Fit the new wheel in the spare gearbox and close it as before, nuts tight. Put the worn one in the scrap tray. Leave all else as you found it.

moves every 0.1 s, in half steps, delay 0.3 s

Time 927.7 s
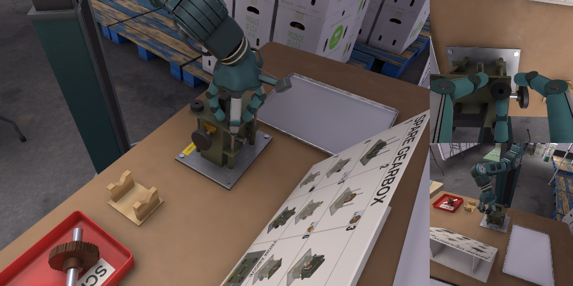C545 R511601370500600499417500444046t500469652i526515652m473516652e468537419

R500498502502448500500
R502500500502450502500
R502500498500452502500
R500500500500456500500
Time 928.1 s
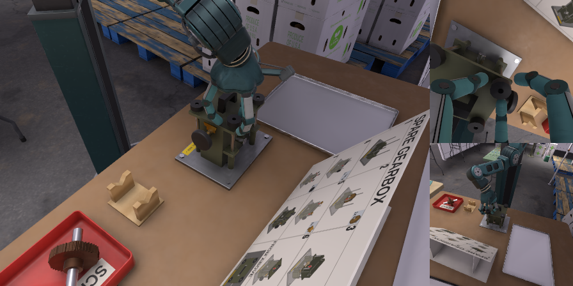C545 R511601370501600500449500414046t500469652i526515652m473516652e473530412

R500500502500474500500
R500498502500492500500
hold
R498500500
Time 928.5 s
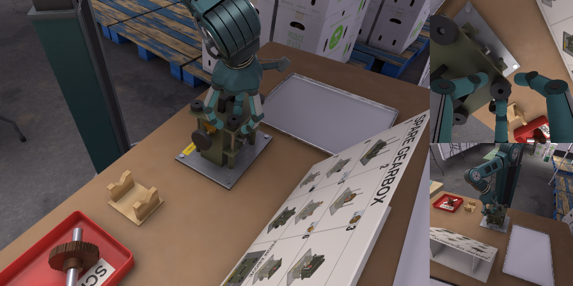C545 R511601370500600500480500402046t500469652i526515652m473516652e477523408

hold
hold
R500500498
hold
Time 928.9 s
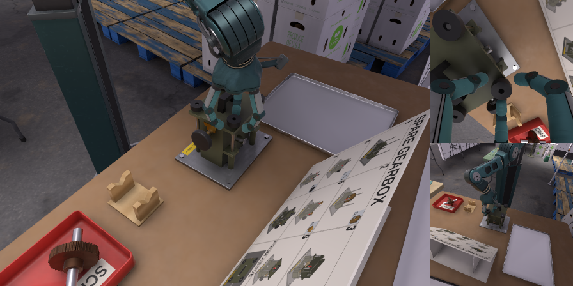C545 R511601370500600500482500402046t500469652i526515652m473516652e477523408

hold
R500500500
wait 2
Rt500505500i496497500m505497500
Rt500511500i491495500m509495500
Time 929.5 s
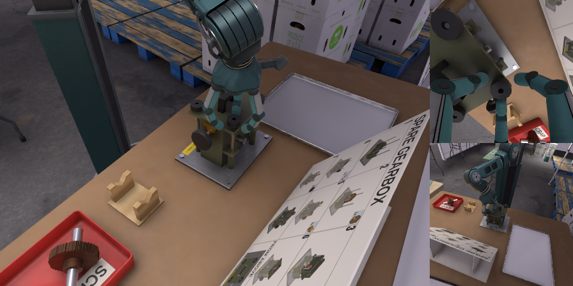C545 R511601370500600500481500402046t500469652i526515652m473516652e477523408

Rt500511500i490494500m510494500
Rt500503499i495497498m505497498
Rt500509495i487493493m513493493
Rt500518490i478487485m522487486
R498500500500508500500t500517492i480488488m520489489
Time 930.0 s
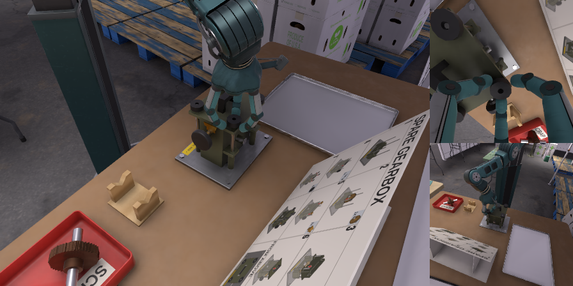C545 R511601370500600500482500402028t500477653i519511653m481511653e477523408

R498498500500522500500
R498498500500534500500t500515493
R498500500500542500500t500518492i478487487m522487487
R498500500500548500500t500520490i475485484m524486484
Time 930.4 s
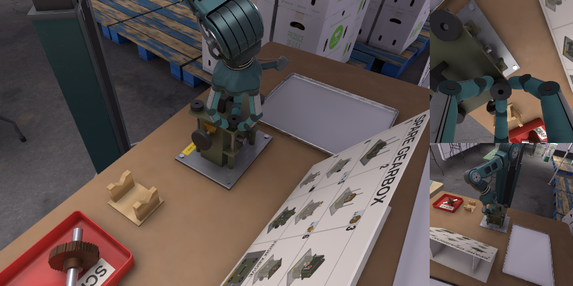C545 R511601370500600500477500403025t500478651i517510651m482510651e476525409

R498498500500550500500t500522488i473484481m527484481
R498498500500550500500
R498498500498552500500
R498498500498556500500
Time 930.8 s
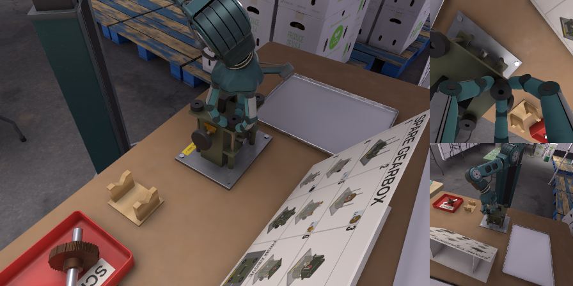C545 R511601370500600500447500415024t500479651i517510651m482510651e472531413

R498500500500558498500
R498500500500560498500
R498500500500562500500
R498498500500550500500
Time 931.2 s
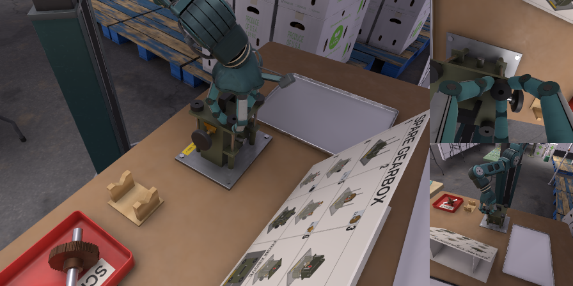C545 R511601370499600500418500443024t500479651i517510650m482510651e468538420

R498498500498524500500
R498500500498506500500
hold
Rt500516492i479488487m521487487
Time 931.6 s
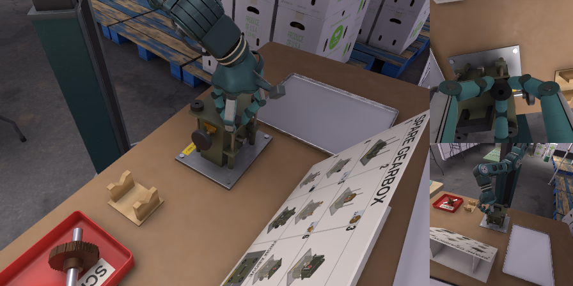C545 R510601370500600501402500479024t500479651i517510650m482510651e465542426

Rt500508497i489493495m511493495
Rt500501500i499500500m501500500
Rt500499500i501500500m499500500
R500500500i501501500m499501500
Rt500499499i501501499m499501499
Rt500498499i502501499m498501499
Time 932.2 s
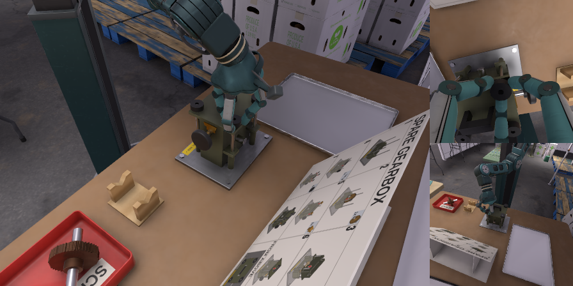C545 R510601370500600500402500480028t500477651i519511651m481511651e465542426

Rt500493500i507504500m494503500
Rt500493501i507504501m494504501
Ri506503502m495503502
Rt500498501
R500498502500492500500
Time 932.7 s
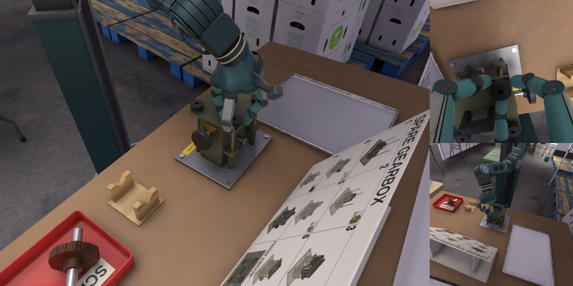C545 R510601370500600500402500480040t500471651i524514651m476514651e465542426

R500498502500480500500
R502498500500464500500
R500498500500446500500
R500500500500438500500
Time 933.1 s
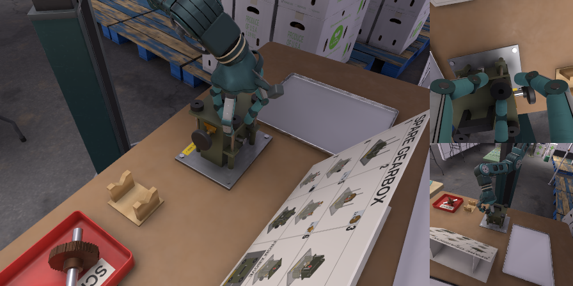C545 R510601370500600500404500473045t500469652i527515652m473515652e465542425

R500500500502440500500
R500500500502442500500
R500500500500444500500
R502498500500446500500
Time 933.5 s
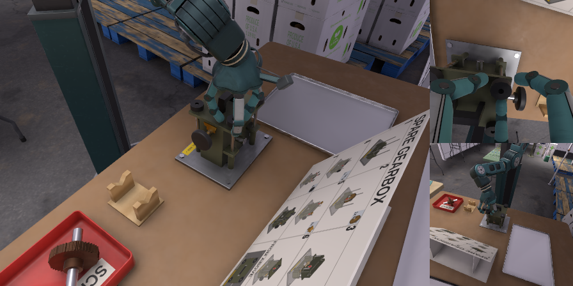C545 R510601370500600500424500435045t500469652i527515652m473515652e469536418

R502498500500448502500
R500498500500450502500
R500500500500452500500
R502500500500464500500
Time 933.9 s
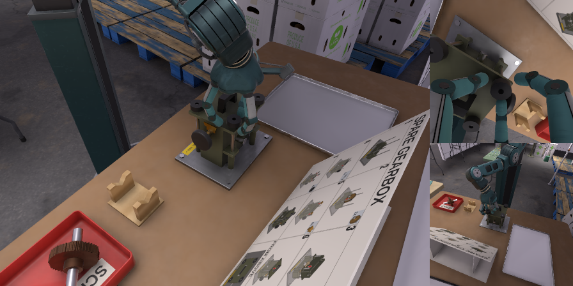C545 R511601370500600500457500410045t500469652i527515652m473515652e474528411

hold
hold
R498500502500500500500
hold
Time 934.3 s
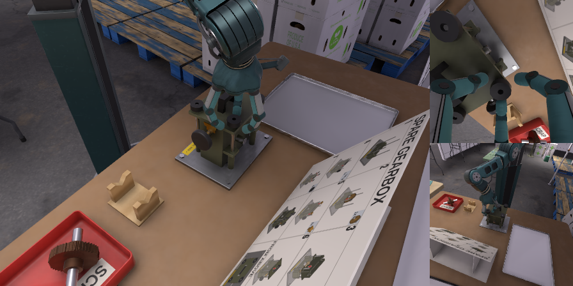C545 R511601370500600500482500402045t500469652i527515652m473515652e478523408

R500500500
hold
hold
Rt500505500i495497500m505497500
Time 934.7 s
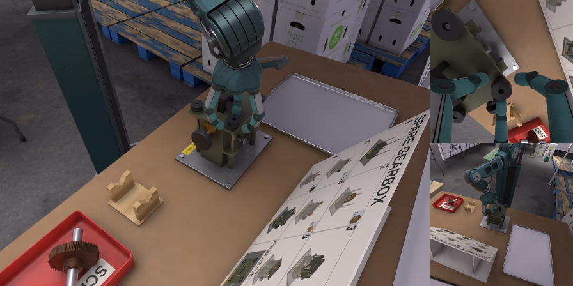C545 R511601370500600500482500402045t500469652i527515652m473515652e478523408

Rt500510500i490494500m510494500
Rt500511500i490494500m510494500
Rt500503499i495497498m505497498
Rt500509496i487493493m514492493
Rt500516492i480488487m522487486
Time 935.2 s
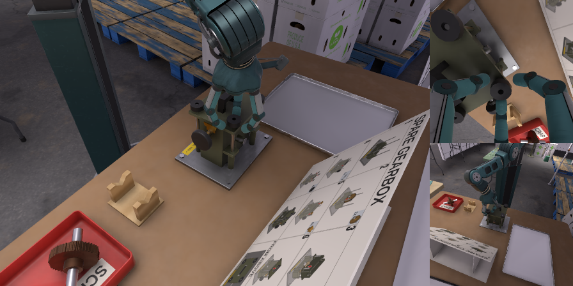C545 R511601370500600500482500402032t500476652i521512653m479512653e478523408

R500500500500508500500t500517492i480488488m522487487
R502498502500522500500
R500500502500536500500
R500500502500542500500t500517492i480488488m522487486
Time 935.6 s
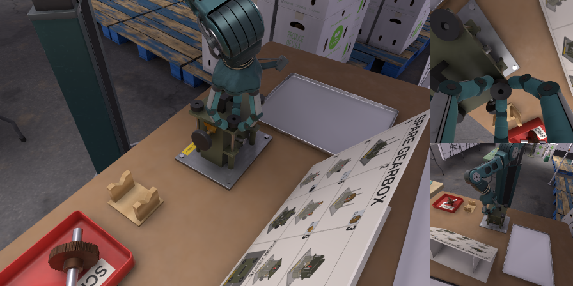C545 R511601370500600500481500402025t500479651i517510651m482511652e477523408

R500500502500546500500t500516492i481489489m521487487
R500500502500548500500t500517492i480488488m522487487
R500500502500550500500t500519490i477486485m525485484
R500500502500552498500t500517492i480488488m522487487
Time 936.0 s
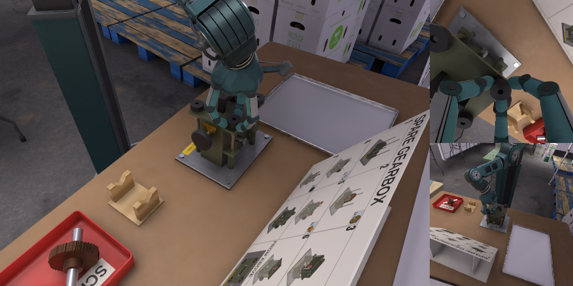C545 R511601370500600500455500411024t500479651i517510651m482510651e473529412

R500500502498554498500t500519490i477486485m525485484
R502498502498556500500t500522488i474485483m528483481
R502498502500560500500t500523487i473484481m529483479
R502498500500564500500m529483480
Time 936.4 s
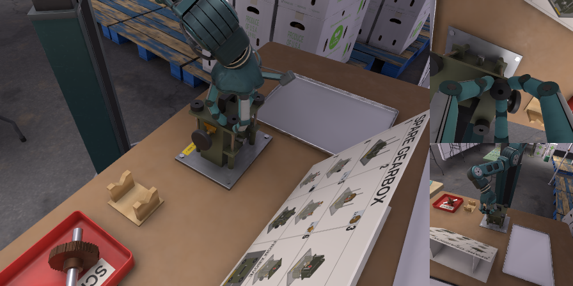C545 R510601370500600500424500435024t500479651i517510651m482510651e469536419

R502498502500550498500
R502498502498524498500m528482480
hold
hold
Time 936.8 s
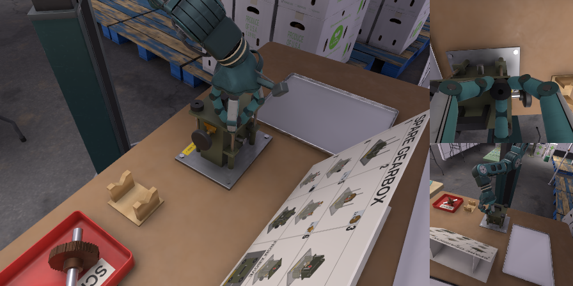C545 R510601370500600501403500474024t500479651i517510651m482510651e465542426

Rt500517491i479487487m522486486
Rt500506498i492495497m508495497
Rt500499500i501500500m499500500
Rt500499500
Rt500498499i501501499m499501499
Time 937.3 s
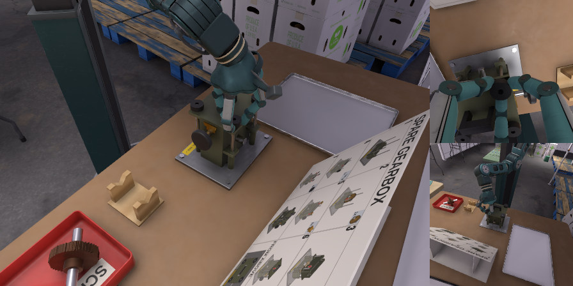C545 R510601370500600500402500480024t500479651i517510651m482510652e465542426

Ri501501499m499501499
Rt500494500i505503500m495503500
Rt500494501i508504500m493504500
Rt500494502i507504501m494503501
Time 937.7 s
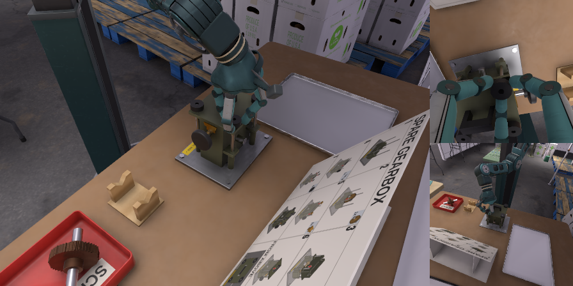C545 R511601370500600500402500480030t500476651i520511651m479512652e465542426

Ri504502501
R498500498500498500500
R498500498500486500500t500499500
R498498500500472500500
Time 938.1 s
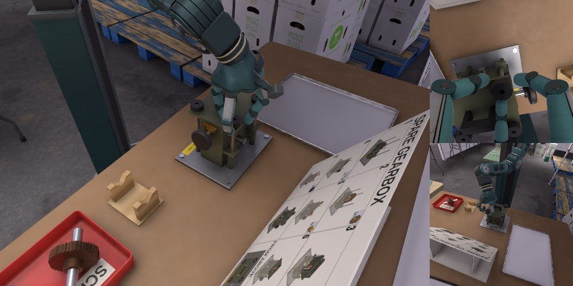C545 R511601370500600500402500480045t500470652i527515652m473515652e465542426

R500498500500456502500
R500500498500442502500
R500500498500438500500
R500500500502440500500
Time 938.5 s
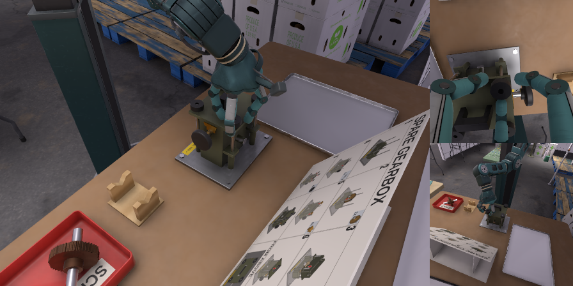C545 R510601370500600500408500460046t500469652i527516652m473516652e466540423

R502498502502442500500
R502498500500444500500
R502500502500446500500
R500500502500450500500
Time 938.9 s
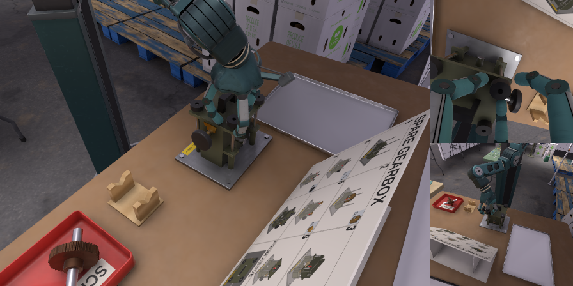C545 R510601370500600500436500423046t500469652i527516652m473516652e471533415

R500498500500452502500
R500498500500456502500
R500498500500474500500
hold
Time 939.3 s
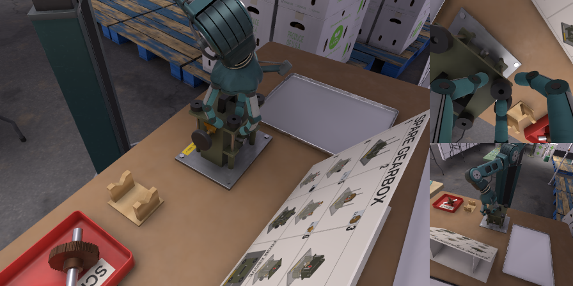C545 R511601370500600500470500404046t500469652i527516652m473516652e476526410

hold
hold
hold
Rt500505500i496497500m505497500
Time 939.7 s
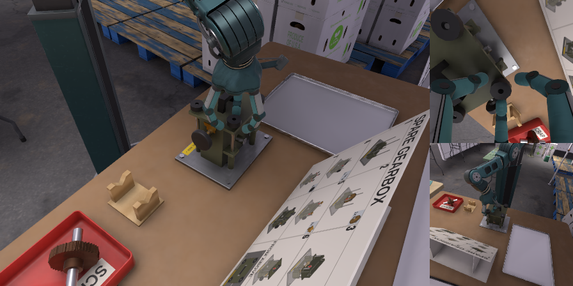C545 R511601370500600500482500402046t500469652i527516652m473516652e477523408

Rt500511500i491495500m510494500
Rt500511500i490494500m510494500
Rt500503499i496497498m505497498
Rt500510495i487492493m513493493
Rt500519489i477487485m524486484
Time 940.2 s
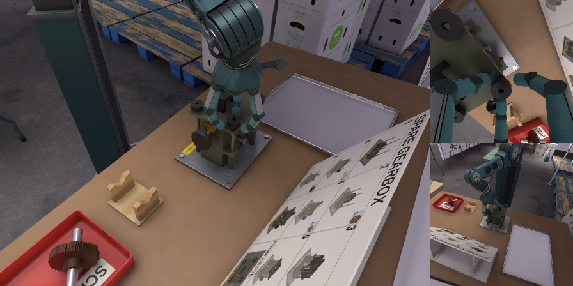C545 R511601370500600500481500402033t500476652i522513652m479512653e477523408

Rt500525486i471483480m529483479
Rt500523487i472484481m528483480
R498498500500508500500t500523488i473484482
R498498500500526500500
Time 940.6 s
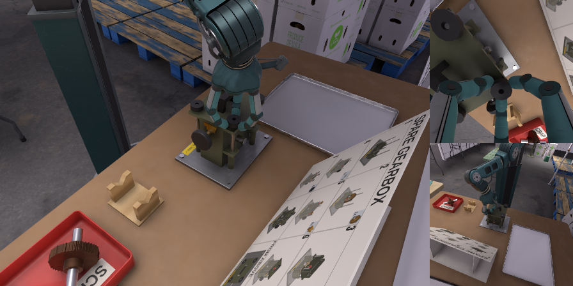C545 R511601370500600500481500402025t500479651i518510651m482510651e477523408

R498498498500540500500
R498498498500544500500
R498498500500546500500
R498498500500548500500
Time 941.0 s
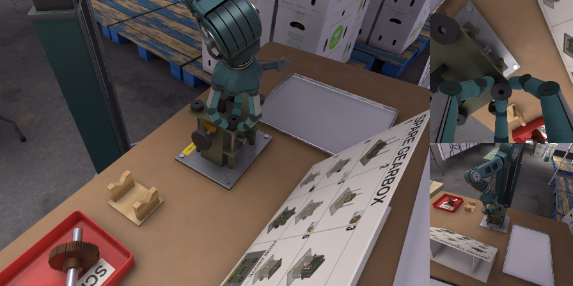C545 R511601370500600500469500405024t500479651i517510650m482510651e475527410

R498498498500550500500
R498498500500552498500
R498498500498554498500
R498498500498556500500
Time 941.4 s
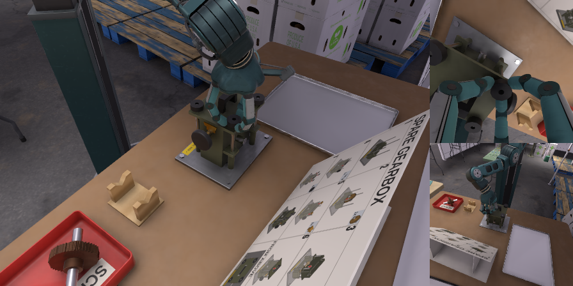C545 R511601370499600500438500422024t500479651i517510650m482510651e471533415

R498498500500558500500
R498498500500562500500
R498496500500550498500
R498496500500524498500
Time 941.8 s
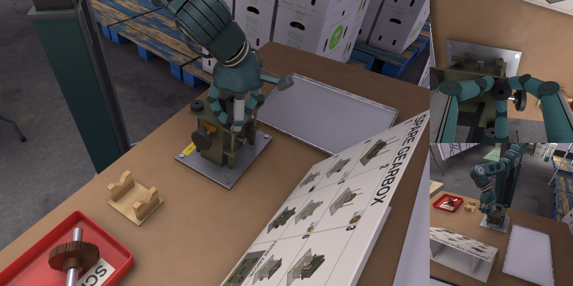C545 R511601370500600500412500453024t500479651i517510650m482510651e467539422

hold
R500496500
hold
Rt500511495i486492493m516490492
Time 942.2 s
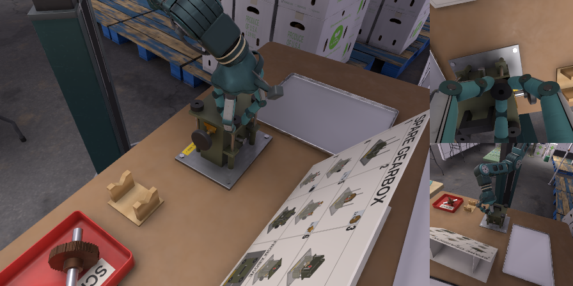C545 R511601370500600501402500480024t500479651i517510650m482510651e465542426

Rt500499500i499500500m501500500
Ri501500500m499500500
R500498500t500499500i501501500m499501500
Rt500499499i501501499m499501499
Rt500498499i502501499m499501499
